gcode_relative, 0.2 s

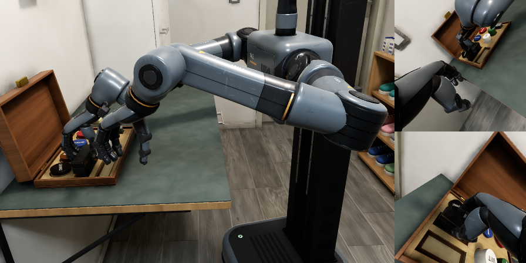R 690 104 860, 0 0 -100, 98 -20 0, 31, tips 17 23 123, 26 70 125, 6 70 124, -15 70 121. L 556 335 958, 0 0 -100, -80 60 0, 50, tips 17 -13 124, 27 -80 125, 6 -80 125, -16 -80 121. Base. Camera 535 991 1296, -18 -89 -41, -98 21 -4

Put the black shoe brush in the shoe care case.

T1 G91 G1 X-0.1 Y0.7 Z-0.6 A-0.1 B-0.4 C0.1 S15.8
T2 G91 G1 X0.0 Y0.0 Z0.0 A0.0 B0.0 C0.0 S50.2
